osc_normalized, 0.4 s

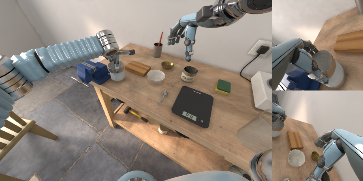R 473 -261 275, 0 0 -100, 100 0 0, 108, tips 16 23 126, 25 155 127, 7 155 127, -11 156 122, -28 156 103. L 661 -12 111, -4 1 -100, -100 0 4, 91, tips 20 -49 131, 25 -156 125, 6 -156 126, -11 -153 122, -28 -155 104. Camera 127 -17 458, 67 -14 -73, -21 -98 0

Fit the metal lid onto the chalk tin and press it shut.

[0.002, 0.001, 0.000, 0.000, 0.000, 0.001, -1.00, 0.000, 0.000, 0.000, 0.000, 0.000, 0.000, 0.000, 0.000, 0.000, 0.000, 0.000, 0.000, 0.000, 0.000, 0.000, -0.002, 0.004, -0.033, 0.000, 0.000, 0.001, -0.41, 0.000, 0.000, 0.000, 0.000, 0.000, 0.000, 0.000, 0.000, 0.000, 0.000, 0.000, 0.000, 0.000, 0.000, 0.000]
